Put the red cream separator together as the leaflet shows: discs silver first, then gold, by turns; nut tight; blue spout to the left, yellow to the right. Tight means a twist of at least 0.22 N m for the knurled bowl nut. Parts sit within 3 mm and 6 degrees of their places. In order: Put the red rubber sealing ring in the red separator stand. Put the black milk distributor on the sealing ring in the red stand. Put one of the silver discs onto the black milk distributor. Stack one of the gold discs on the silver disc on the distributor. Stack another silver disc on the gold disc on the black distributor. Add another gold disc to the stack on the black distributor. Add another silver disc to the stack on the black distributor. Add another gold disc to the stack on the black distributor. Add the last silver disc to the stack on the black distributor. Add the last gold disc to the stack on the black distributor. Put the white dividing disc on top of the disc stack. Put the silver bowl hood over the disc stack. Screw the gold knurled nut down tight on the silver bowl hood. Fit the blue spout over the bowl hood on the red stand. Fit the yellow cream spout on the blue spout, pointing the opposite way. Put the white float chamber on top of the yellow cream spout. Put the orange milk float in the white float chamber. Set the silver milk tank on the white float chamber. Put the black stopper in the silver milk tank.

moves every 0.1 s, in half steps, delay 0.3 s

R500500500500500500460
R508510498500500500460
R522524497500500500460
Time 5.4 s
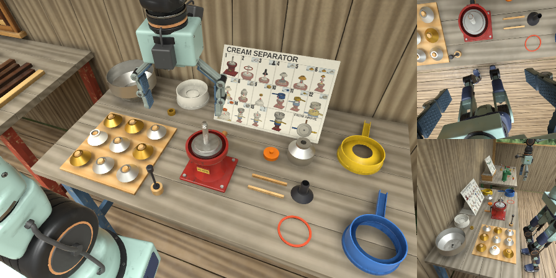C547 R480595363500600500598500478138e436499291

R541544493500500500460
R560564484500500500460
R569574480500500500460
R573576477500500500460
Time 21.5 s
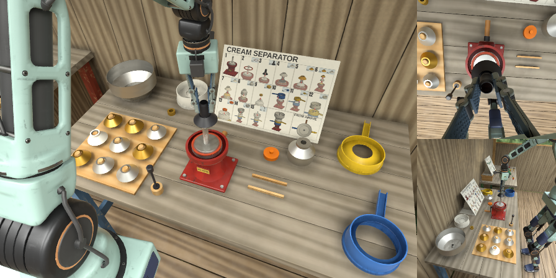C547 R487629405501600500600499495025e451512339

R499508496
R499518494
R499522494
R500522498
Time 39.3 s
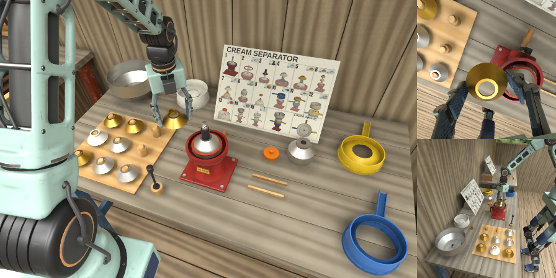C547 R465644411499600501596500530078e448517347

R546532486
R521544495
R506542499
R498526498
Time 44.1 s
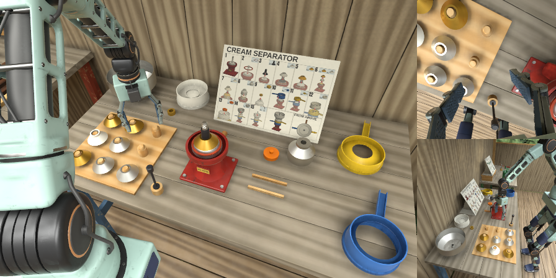C547 R435659421500600499595500530094e434527360

R417546525
R420546526
R433540523
R451532517
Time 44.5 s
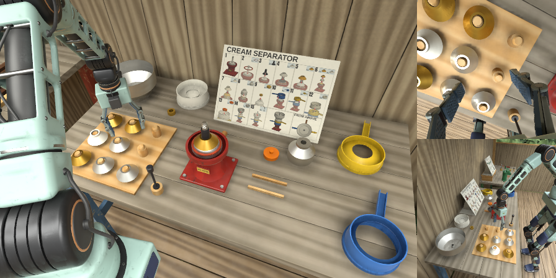C547 R413672429500600499595500530094e423538367

R472518510
hold
hold
hold
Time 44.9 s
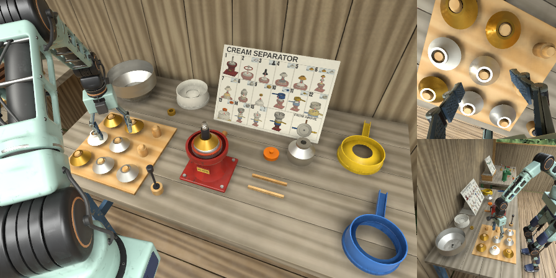C547 R401679433500600499595500530094e415548372

hold
R498518500
R498538500
R500552500500502500500
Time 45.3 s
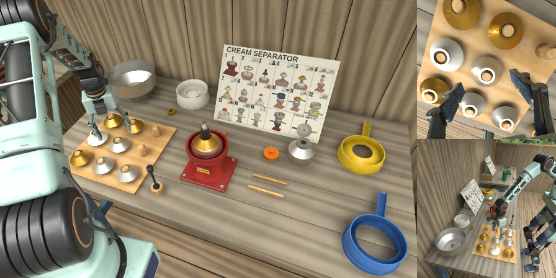C547 R400680433500600500595500530094e414549372

R500554502
R500542502
R500530498
R500518500
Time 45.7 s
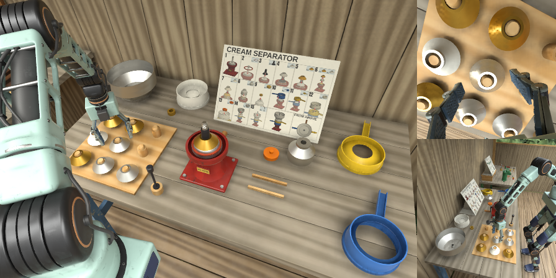C547 R399689433500600500596500529094e414554374

R500508500
R500502500
hold
R500500500500500500478
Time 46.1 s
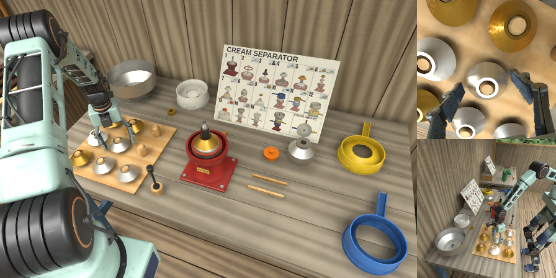C547 R399695433500600500596500529094e413559376

hold
hold
hold
hold
hold
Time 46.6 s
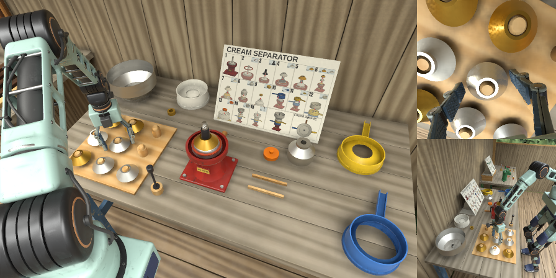C547 R399695433500600500596500529087e413559376

R500500500500500500492
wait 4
R498480500
R498458502
R502438502
R510434498
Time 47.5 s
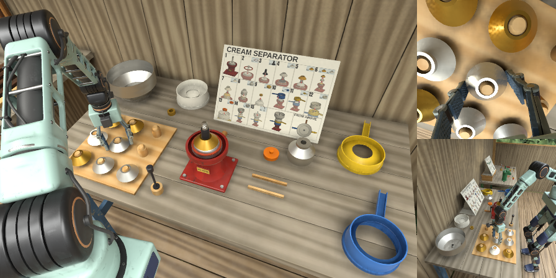C547 R399695433500600500596500529078e413559376

R523452493
R540472487
R561472480
R581458476
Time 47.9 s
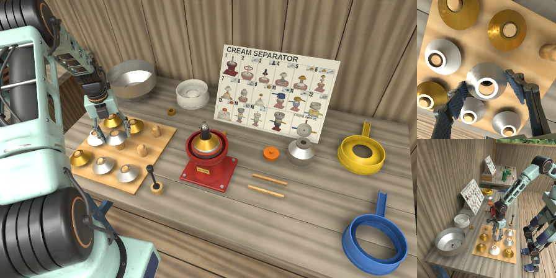C547 R400683433499600501596500529078e414550373

R588450470e543446474
R587448468
R585446469
R584444471
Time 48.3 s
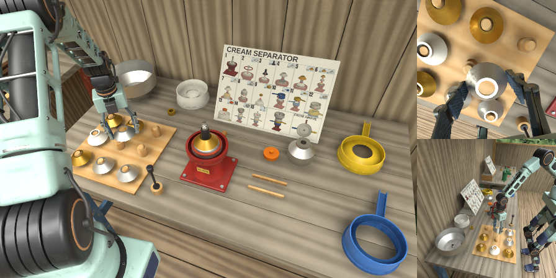C547 R410676430499600501596500529078e422541369

R586444471
R586446471
R588444472
R586444472
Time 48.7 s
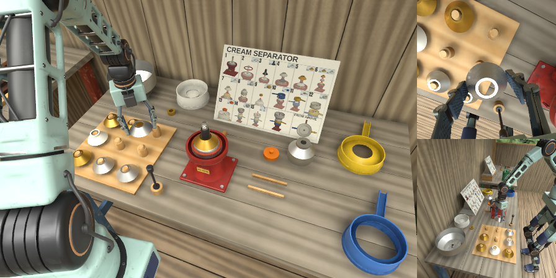C547 R432663422499600501596500529078e432529362

R586442471498498498500
R586442472
R586448472
R588458470
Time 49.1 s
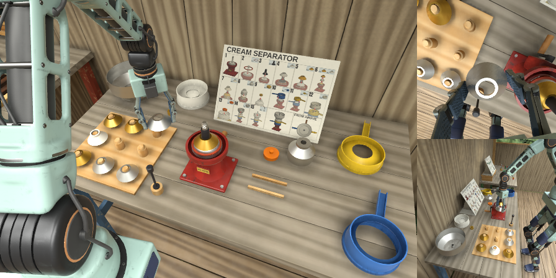C547 R451651416499600501596500529078e442520352

R590472470
R584488471
R567510479
R543532490
